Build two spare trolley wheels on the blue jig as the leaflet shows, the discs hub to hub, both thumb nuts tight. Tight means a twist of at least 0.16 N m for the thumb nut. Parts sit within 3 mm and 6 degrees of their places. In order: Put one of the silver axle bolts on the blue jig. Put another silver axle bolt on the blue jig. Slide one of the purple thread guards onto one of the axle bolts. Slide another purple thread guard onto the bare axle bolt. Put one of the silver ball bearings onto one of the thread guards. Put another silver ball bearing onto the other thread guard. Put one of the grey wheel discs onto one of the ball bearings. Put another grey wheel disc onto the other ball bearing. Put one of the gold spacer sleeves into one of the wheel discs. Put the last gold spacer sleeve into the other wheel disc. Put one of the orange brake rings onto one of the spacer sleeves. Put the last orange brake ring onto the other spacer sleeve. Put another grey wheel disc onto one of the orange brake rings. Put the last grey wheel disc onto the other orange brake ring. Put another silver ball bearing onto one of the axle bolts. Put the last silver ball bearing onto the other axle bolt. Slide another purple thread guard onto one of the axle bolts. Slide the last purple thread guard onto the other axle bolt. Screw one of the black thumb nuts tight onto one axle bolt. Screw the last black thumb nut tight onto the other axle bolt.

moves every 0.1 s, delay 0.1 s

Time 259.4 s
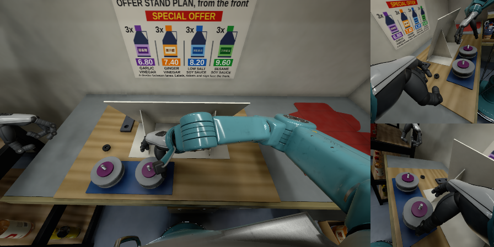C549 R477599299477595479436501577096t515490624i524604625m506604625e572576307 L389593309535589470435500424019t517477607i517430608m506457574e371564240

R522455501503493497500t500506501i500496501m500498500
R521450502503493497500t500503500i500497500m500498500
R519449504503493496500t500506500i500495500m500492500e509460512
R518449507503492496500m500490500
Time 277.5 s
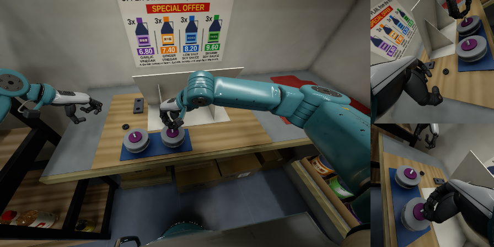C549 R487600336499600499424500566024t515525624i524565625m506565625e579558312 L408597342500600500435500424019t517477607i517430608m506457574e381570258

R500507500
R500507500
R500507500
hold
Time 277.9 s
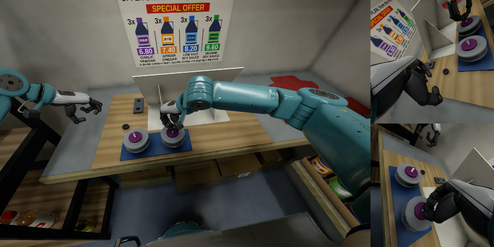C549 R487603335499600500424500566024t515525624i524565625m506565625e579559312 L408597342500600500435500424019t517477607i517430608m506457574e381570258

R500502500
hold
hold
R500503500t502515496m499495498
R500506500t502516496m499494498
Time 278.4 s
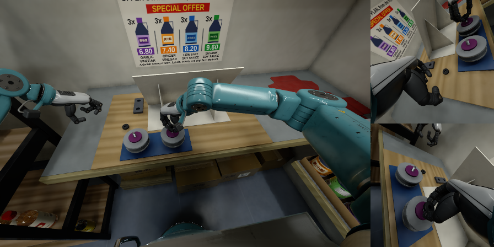C549 R487604335499600500424500565024t515525624i524564625m506565625e579560312 L408597342500600500435500424019t517477607i517430608m506457574e381570258

R500506500i499491497
R500505500500504499500i499490497m500494498
R500503500500521499500
R500501500500540500500
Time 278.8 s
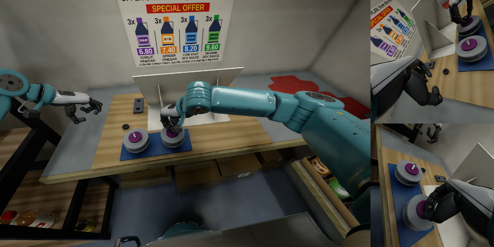C549 R487606336500600500428500570024t515526624i524564625m506564625e578561311 L408597342500600500435500424019t517477607i517430608m506457574e381570258

R500501500500551500500e465510503
R499501500500553500500
R499501500500553499500e452506501
R500501499500553499500e451492502
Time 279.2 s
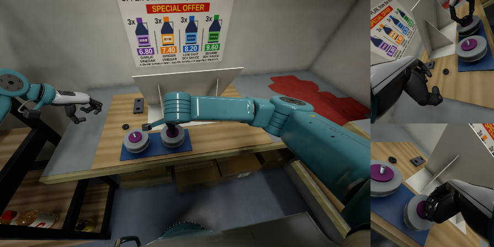C549 R487606336499600499492501600024t514526624i525564625m506564625e565565312 L408598342500600500435500424019t517477607i517430608m506457574e381570259

R500502499500553499500e453478503
R500502499500553499500e454467503
R499501499500553499500e455462500
R499501500500553499500t503512497i498493498m500496498e457465495
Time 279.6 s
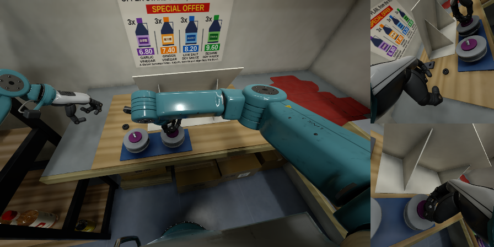C549 R487606336499600500563501578024t514526624i525564625m506564625e546558314 L408598342500600500435500424019t517477607i517430608m506457574e381570259

R500501500500553500500t501504499i499498499m500498499e461473491
R500501500500550500500t500499500i500501500m500501500e467483489
R499501500500532500500t500499500i500501500
Rt500498500i500502500m500502500
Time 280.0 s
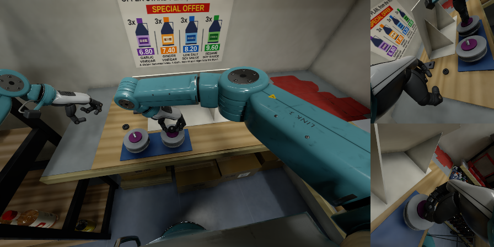C549 R487606336500600500599500516026t514524624i524566625m506566625e530546311 L408598342500600500435500424019t517477607i517430608m506457574e382570259

Rt500498500i500502500m500502500
R500500500500500500500t501495500i500507500m500506500
Rt501496500i500507500m500507500
Rt501498500i499505500
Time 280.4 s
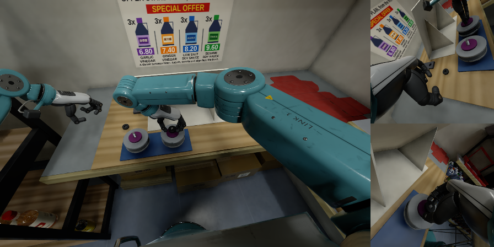C549 R487606336500600500599500512034t514521624i525570625m506570625e528546310 L408598342500600500435500424019t517477607i517430608m506457574e381570259

R500500500500497500500i499501500m500502500
R501500500500479500500
R501500500500459500500
R500499500500449500500
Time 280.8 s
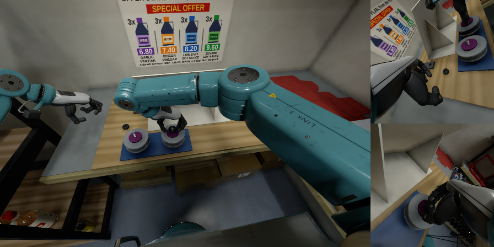C549 R487607336500600500595500532039t515520624i524573625m506574625e530546311 L408598342500600500435500424019t517477607i517430608m506457574e382570258

R500499500500447500500m501499500
R501500500500447500500e538483510
R501501500500448500500
R501500499500448500500
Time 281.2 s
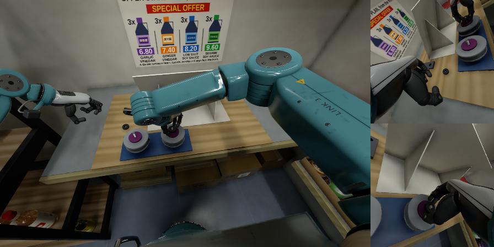C549 R487606336500600500545500590038t515520624i524573625m507573625e544539315 L408598342500600500435500424019t517477607i517430608m506457574e382570258

R500500499499448500500
R500500500499448500500
R500500501499448501500e545493497
R501500500499447501500
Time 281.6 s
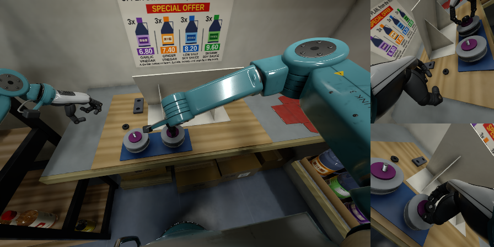C549 R487606335501600500470500595038t515520624i524573625m507573625e562536317 L408597342500600500435500424019t517477607i517430608m506457574e381570258

R501500500500449501500t500503500i500498500m500498500e529490495
R500500501500458501500t500505500i500495500m500496500e516485496
R499499502499467501500m500496500
R500499502499471500500t500504500i500495500m500496500
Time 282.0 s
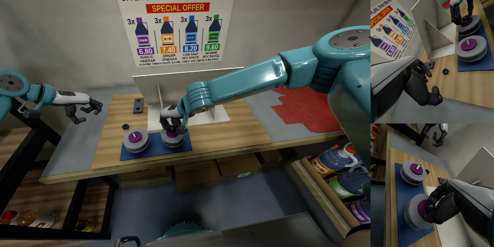C549 R488606335500600500416500555032t515523624i524570625m507570625e575531314 L408598342500600500435500424019t517477607i517430608m506457574e381570258

R501500501500472500500t500504500i500495500m500496500
R499500502501472500500t500499500i500495500m500495500
R499500501500472500500t500501500i500499500m499500500e507533502
R500500500500472500500t500508498i500497499m499498499e506544502
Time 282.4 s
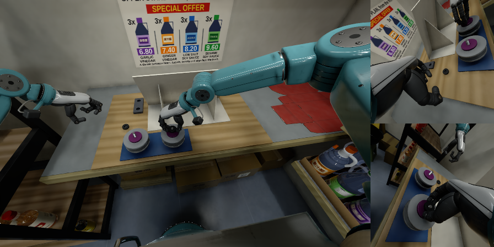C549 R487606336501600501401500517027t515524625i524566626m507566625e575530314 L408598342500600500435500424019t517477607i517430608m506457574e382570258

R501500500500466500500t501516496i499496498m500497498e497547501
R500501500500456500500t501516496i499493498m500495498
R500500500t500515496i499492498m500493498
R499500500500508501500i499491498
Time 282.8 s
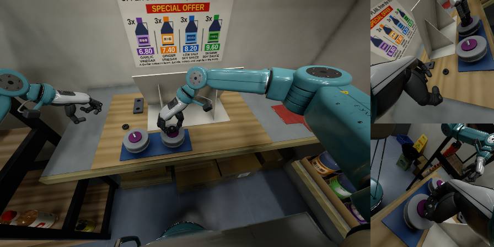C549 R487606335500600500406500466024t516527624i524566625m506567625e573548315 L408597342500600500435500424019t517477607i517430608m506457574e381570258

R500500500501535500500
R501500500500540500500
R500500500500537500500
R500501499500536500500e505490499
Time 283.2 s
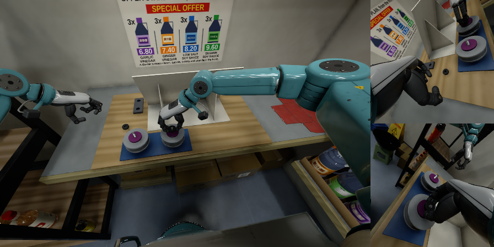C549 R488606336500600500400500509024t514527624i524566625m506566625e578544315 L408597342500600500435500424019t517477607i517430608m506457574e381570259

R500501499499538500500e503506499
R500500500499539500500
R500501501500543500500
R500501501501549500500
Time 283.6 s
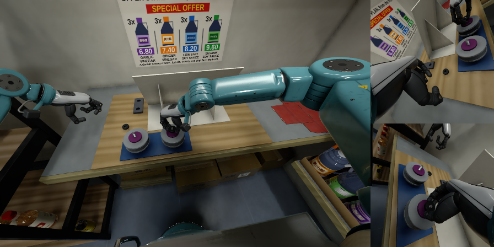C549 R488606335500600499420501560024t514527624i524565625m506566625e579543314 L408597342500600500435500424019t517477607i517430608m506457574e381570258

R500500500501553500500
R500500501500554500500t503514497e459510505
R500501501500554500500
R500501500500553499500e452510500
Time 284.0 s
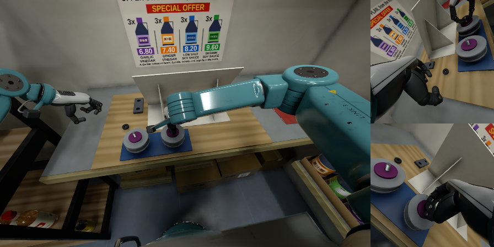C549 R488606336499600500483500599024t514527624i524565625m506566625e568548316 L408597342500600500435500424019t517477607i517430608m506457574e381570258

R500501499499553499500t504515496e451504497
R500501499499553499500e451489496
R500501500500553499500e452480494
R500500500500554499500i498493498m500494498e456490491
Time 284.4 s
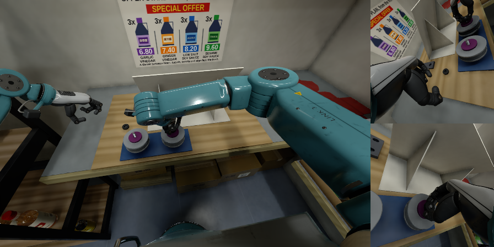C549 R488606336499600500556501583024t515527624i524565625m506566625e548548315 L408598342500600500435500424019t517477607i517430608m506457574e381569259

R500500500500554499500t501507498i499497499m500497499
R500501500499553500500t499500500i501500500m500501500e465502487
R500500500500539500500t500499500i500501500
R499500500501518500500t500499500i500502500m500502500e488496495
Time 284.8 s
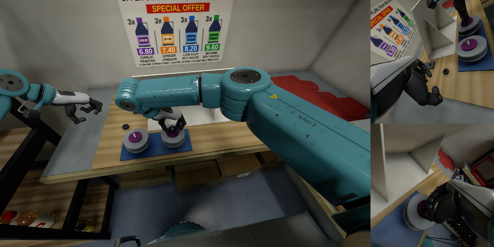C549 R488607336500600500598500520026t514525624i525566625m506567625e531547311 L408598342500600500435500424019t517477607i517430608m506457574e381570258

R500501499500504500500t501498500i500502500m500502500
R500500500t501497500i500503500m500503500
Rt501495500i500506500m500505500
Rt500497500
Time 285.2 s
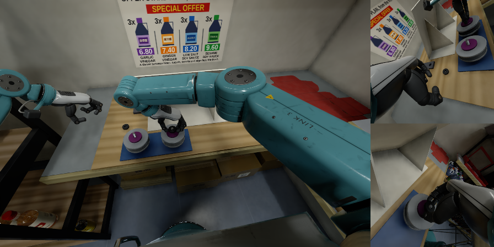C549 R488607336500600500599500512032t515523624i524569625m506570625e529546310 L408598342500600500435500424019t517477607i517430608m506457574e381570258

R500500500500486500500i499503500
R500500500500466500500e520497509
R500500500500452500500
R500500500500448500500e532485511
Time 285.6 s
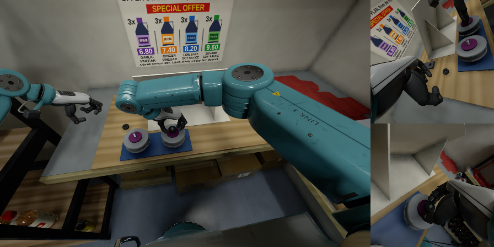C549 R487606335500600500590500543038t515520624i524573625m506573625e532545311 L408597342500600500435500424019t517477607i517430608m506457574e382569258

R500499500500447500500
R500500500500447500500
R501500500500448500500
R501500500500448500500
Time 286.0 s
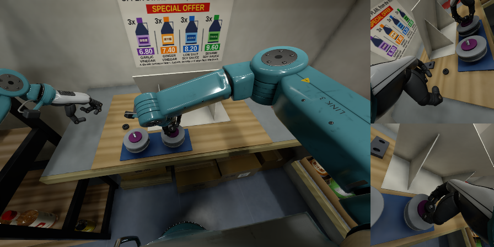C549 R487607336500600500534500594038t515520624i523573625m506573625e547539316 L408598342500600500435500424019t517477607i517430608m506457574e382570258

R500500500499448500500e545490501
R500500500499448501500
R500500500500448501500e542491496
R501501500500447500500t500501500
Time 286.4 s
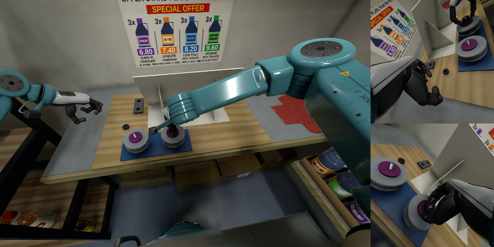C549 R487607336500600500459500591038t515520624i523573625m506573625e565536317 L408598342500600500435500424019t517477607i517430608m506457574e382570259

R500500501499453500500t500505500i500495500m500495500
R500499502499464501500e508485497
R500499502499470501500t500505500i500495500m500495500
R500499502500472501500t500504500i500495500m500495500
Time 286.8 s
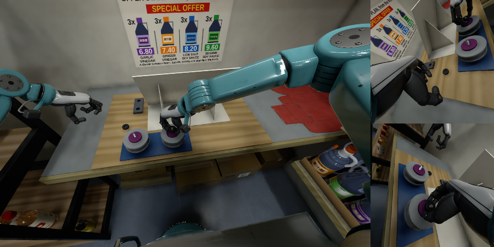C549 R488606335501600500413501549030t515524624i523569625m506569625e575530314 L408597342500600500435500424019t517477607i517430608m506457574e381569258

R499499502500473501500i501500500m500495500
R499500501500473500500t501500500i500499500m501500500e505526502
R500500500500472500500t500506499i500497499m500499499e506540502
R500500500500469500500t500512497i499494499m500496498e501545501
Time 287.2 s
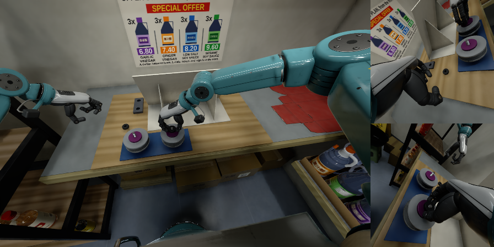C549 R487606336500600500401500511028t516525625i524568626m507567626e576533315 L408597342500600500435500424019t517477607i517430608m506457574e381570258

R500501500500460500500t500516496i499492498m499493497e487543501
R500500500500461500500i499493498
R500500500500492500500t500515496i499492498m500493498
R500500500501527500500
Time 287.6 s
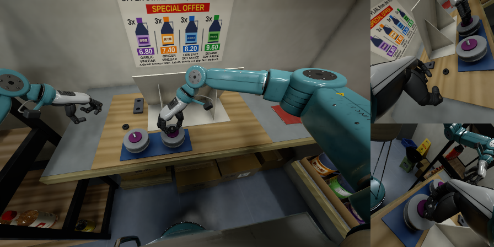C549 R488607336500600499407500464024t516527624i524566625m506566625e572549315 L408598342500600500435500424019t517477607i517430608m506457574e382570258

R501500500501540500500
R500501500500538500500
R500501500500536500500
R500501499500537500500e505498499
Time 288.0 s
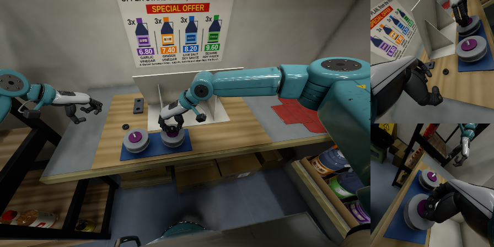C549 R488607336500600500401500517024t514527624i524566625m506566625e578543314 L408598342500600500435500424019t517477607i517430608m506457574e381570259

R500501499499538500500
R500501501499541500500
R500501501500547500500
R499500501501552500500
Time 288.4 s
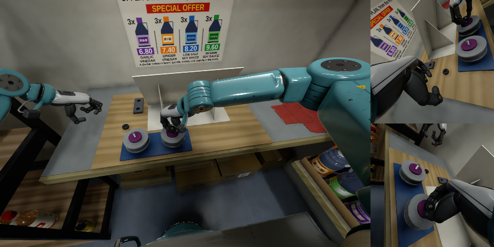C549 R488606335500600499426501568024t514527624i524566625m506566625e578543314 L408597342500600500435500424019t517477607i517430608m506457574e381570258

R500500501500553500500t504515496m500492497
R500501501500553500500
R500501500500554499500e452509501
R500501500500554499500
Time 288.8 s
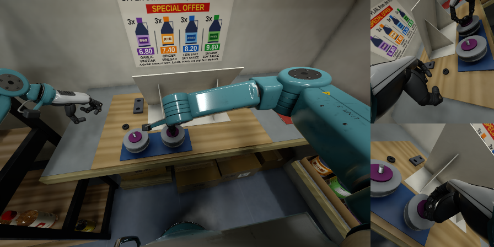C549 R488607336499600500494500600024t515527624i524566625m507566625e565549316 L408597342500600500435500424019t517477607i517430608m506457574e381570258

R499501499500554499500e450496496
R500501499499553499500e450480495
R500500500499553499500e454483492
R500500500499554499500t501510498i499495499m499495499
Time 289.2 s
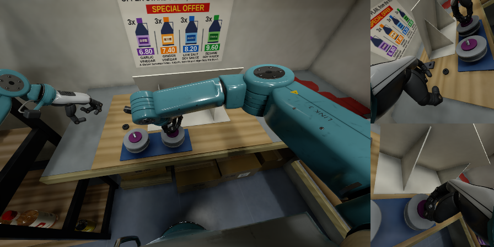C549 R488607336499600500566501576024t515527624i524566625m507566625e545547315 L408598342500600500435500424019t517477607i517430608m506457574e382570259

R500501500499554499500t500502500i500499500m500499500e463504488
R500501499499547499500t500499500i500501500m500501500e468497489
R499500499500527500500t501499500i500502500m501502500
R500500499500509500500t501499500i500503500m500502500
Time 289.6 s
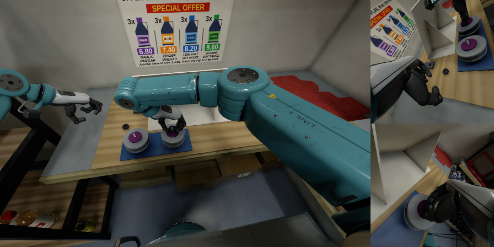C549 R488606336500600500599500515027t514525625i524566625m507567625e530546310 L408597342500600500435500424019t517477607i517430608m506457574e382570258

Rt501498500i500503500m500502500
Rt501495500i500505500m500504500
Rm500504500
R499500500500493500500t500497500
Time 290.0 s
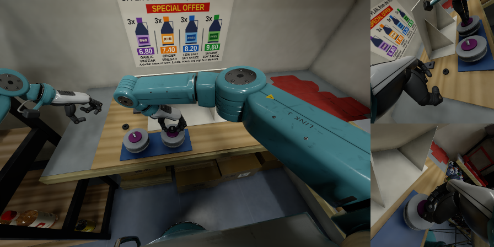C549 R488606335500600500599500512034t515522625i524571625m507571625e529546310 L408597342500600500435500424019t517477607i517430608m506457574e381570258

R500500500500474500500
R500500500500456500500e526496510
R500500501500449500500e532489511
R500500500500448500500t500501500
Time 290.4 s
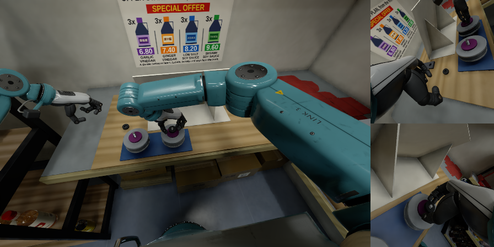C549 R487607335500600500584500553038t515520625i524573625m507573625e534545312 L408598342500600500435500424019t517477607i517430608m506457574e381570258

R501500500500448500500e536481509
R500500500500448500500
R500500500500448500500
R501500499499447500500
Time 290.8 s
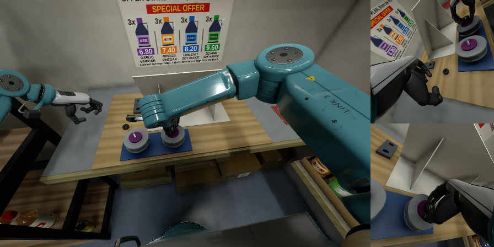C549 R487607336500600501523499597037t515521625i524573625m507573625e549538316 L408598342500600500435500424019t517477607i517430608m506457574e382570258

R501500500499447501500
R500500500499448501500e544493497
R500500500500448500500
R500500501500450500500t500504500i500496500m500496500
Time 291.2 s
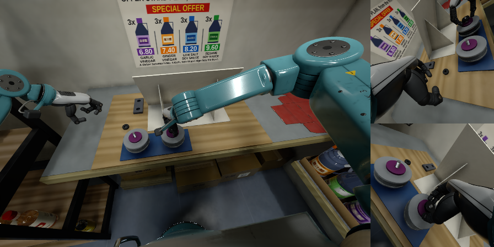C549 R487607335501600500448500586037t515521625i524573625m507573625e568535316 L408598342500600500435500424019t517477607i517430608m506457574e381570258

R500500502499459501500t500505500i500495500m500495500e514484496
R500499502499468501500t500505500i500495500m500495500
R500499501499472501500t500505500i500495500m500495500
R500499501500473500500t499500500i500495500m500498500
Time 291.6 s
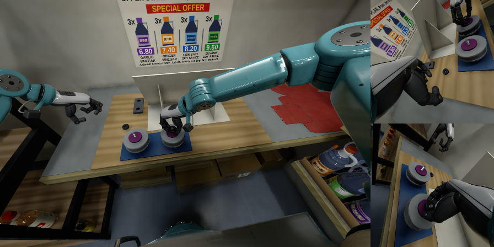C549 R488607335501600500410501543028t515525625i524568625m507568625e575529314 L408598342500600500435500424019t517477607i517430608m506457574e382570258

R499499502500473500500t500501500i499499500m500499500e505517501
R499500501500472500500t500507498i499498499m500497499e507536502
R500501500500471500500t501515496i499496498m499494497e505543501
R500501500500464500500t501518495i499493498m499493497e493545501
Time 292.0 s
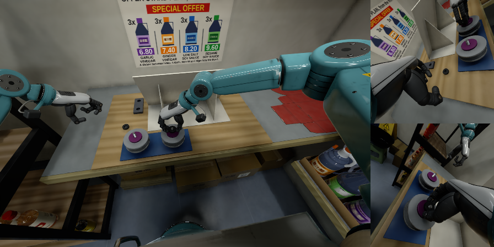C549 R487607336500600500400500505026t516526625i524566625m507567625e576536315 L408598342500600500435500424019t517477607i517430608m506457574e381570258

R500500500500456500500
R500500500500478501500t500515496i499492498m500493498
R499500500500515500500
R500500500501537499500t499513497i499494498m500494498
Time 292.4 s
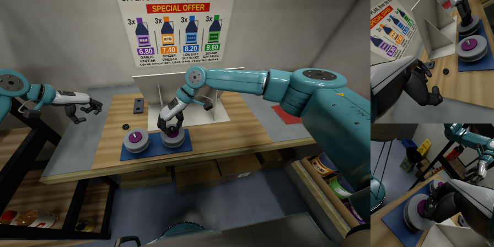C549 R488607335500600500405500469024t516527624i524566625m506566625e572549315 L408598342500600500435500424019t517477607i517430608m506457574e382570258

R501500500501540500500t500511497i499495499m500495498
R500500500500537500500t501513497i499494499m500494498
R500501499499536500500t502515497m500493498e505494499
R500501499499537501500t502515496i499493498e503509499
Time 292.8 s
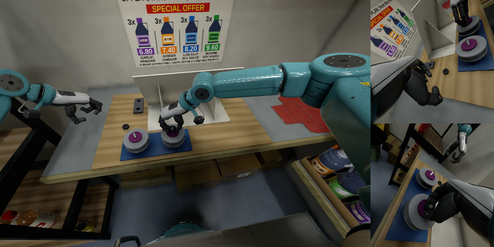C549 R488607336501600500403501524024t514527624i524566625m506567625e579541314 L408598342500600500435500424019t517477607i517430608m506457574e382570258

R500501500500540501500
R500501501500545500500m500492497
R499500501500550500500
R499500501500553500500
